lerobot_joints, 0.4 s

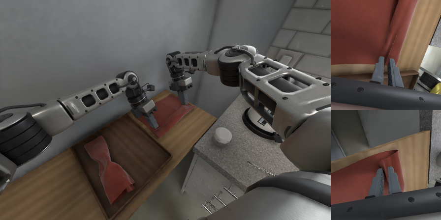R joints 87 23 -112 39 -74 99 -99, 517 -297 31, -42 -12 -90, -83 -36 43, 11. L joints 74 -3 -85 55 -79 83 -10, 433 -107 32, -35 -29 -89, -83 -36 44, 10. Torso joints 478. Base. Head -22 45. Camera 115 -31 444, 66 -27 -71, -38 -93 0
{"right_j1.pos": 86.5, "right_j2.pos": 22.7, "right_j3.pos": -112.2, "right_j4.pos": 38.7, "right_j5.pos": -74.3, "right_j6.pos": 98.8, "right_j7.pos": -98.8, "right_grip.pos": 10, "left_j1.pos": 74.5, "left_j2.pos": -3.3, "left_j3.pos": -84.8, "left_j4.pos": 54.5, "left_j5.pos": -79.4, "left_j6.pos": 83.1, "left_j7.pos": -9.8, "left_grip.pos": 9, "t1.pos": 478.4, "forward.pos": 0.0, "left.pos": 0.0, "turn_left.pos": 0.0, "pan.pos": -22.0, "tilt.pos": 45.0}

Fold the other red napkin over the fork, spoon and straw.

{"right_j1.pos": 89.0, "right_j2.pos": 25.4, "right_j3.pos": -110.2, "right_j4.pos": 43.5, "right_j5.pos": -74.7, "right_j6.pos": 93.7, "right_j7.pos": -96.6, "right_grip.pos": 20, "left_j1.pos": 78.2, "left_j2.pos": -3.0, "left_j3.pos": -86.5, "left_j4.pos": 56.0, "left_j5.pos": -82.9, "left_j6.pos": 82.7, "left_j7.pos": -8.1, "left_grip.pos": 19, "t1.pos": 478.4, "forward.pos": 0.1, "left.pos": 0.0, "turn_left.pos": 0.0, "pan.pos": -22.0, "tilt.pos": 45.0}
